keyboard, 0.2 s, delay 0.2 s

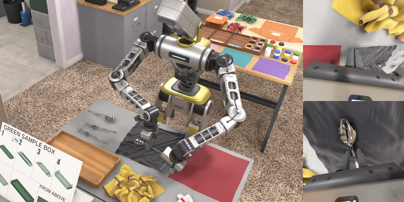R 41 1116 1130, 0 100 0, 46 0 89, 22. L 110 1111 976, -36 91 22, -78 -42 46, 2. Base. Camera 1952, 3 59 80, 100 -5 0

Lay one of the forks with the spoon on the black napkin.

R> a5 r22 w3 L> x2
